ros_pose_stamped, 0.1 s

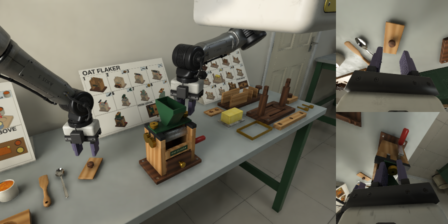R 291 -17 1044, 0 0 -100, -87 -49 0, 25. L 412 298 936, 0 0 -100, -59 -81 0, 44. Base. Camera -189 381 1349, 74 -50 -45, -56 -83 -1
right_pose: {position: {x: 0.2907, y: -0.0166, z: 1.0444}, orientation: {x: 0.863, y: -0.506, z: 0.001, w: 0.001}}
right_gripper: {position: 0.0246}
left_pose: {position: {x: 0.4116, y: 0.2982, z: 0.9357}, orientation: {x: -0.951, y: 0.309, z: 0.001, w: 0.002}}
left_gripper: {position: 0.0442}
base: {forward: 0.0000, left: 0.0000, turn_left: 0.000}

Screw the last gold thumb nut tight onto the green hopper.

right_pose: {position: {x: 0.2877, y: -0.0176, z: 1.0434}, orientation: {x: 0.818, y: -0.576, z: 0.001, w: 0.001}}
right_gripper: {position: 0.0206}
left_pose: {position: {x: 0.4113, y: 0.2986, z: 0.9355}, orientation: {x: -0.951, y: 0.309, z: 0.001, w: 0.002}}
